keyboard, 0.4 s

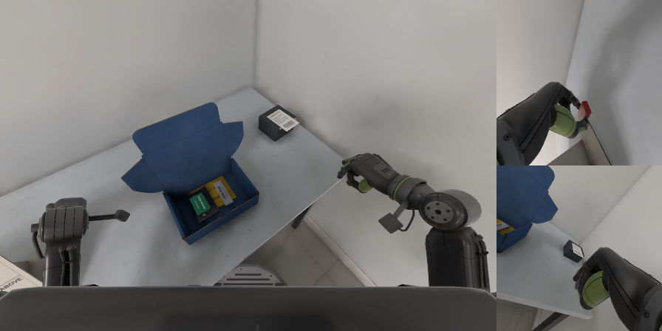R 263 457 283, -19 91 38, -41 -42 81, 0, tips 21 44 81, 17 48 124, 6 43 74, -10 40 66, -22 39 60. L -498 551 175, -50 83 -24, 43 0 -90, 12, tips 16 -28 124, 15 -65 125, 6 -45 63, -10 -43 56, -22 -42 51. Base. Head 0 55. Camera 1419, 0 82 57, 100 0 0

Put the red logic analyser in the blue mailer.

L> d5 w36 e3 x12 B -6 -12 3.3
